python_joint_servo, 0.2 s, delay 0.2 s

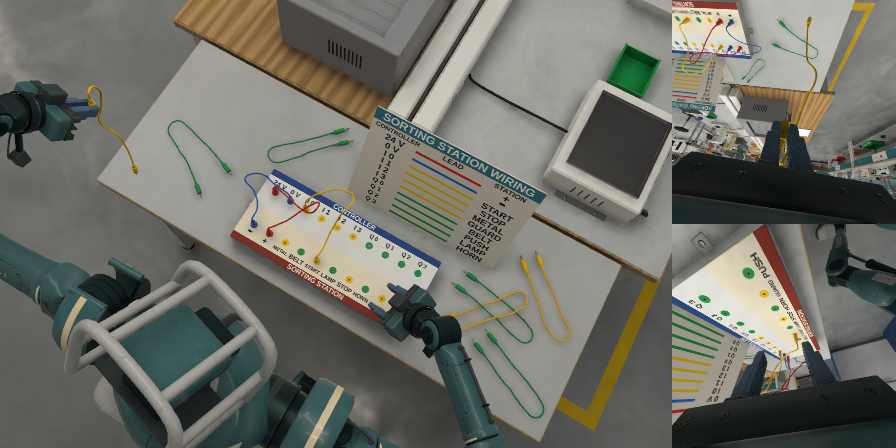R joints 45 81 -63 127 99 -47 -41, 359 -206 186, 17 62 -77, -96 26 0, 50. L joints 138 96 -87 115 102 -100 11, 348 434 496, 60 -13 -79, 21 98 0, 11. Torso joints 470. Base. Camera 109 -214 1511, 25 13 -96, 49 -87 1
right.servo_j([0.782, 1.407, -1.098, 2.210, 1.733, -0.813, -0.719])
right.gripper.move(0.050)
left.servo_j([2.417, 1.684, -1.526, 2.016, 1.776, -1.748, 0.195])
left.gripper.move(0.011)
torso.move(0.470)
base.move(0.000, 0.000, 0.000)

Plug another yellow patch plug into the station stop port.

left.gripper.move(0.000)
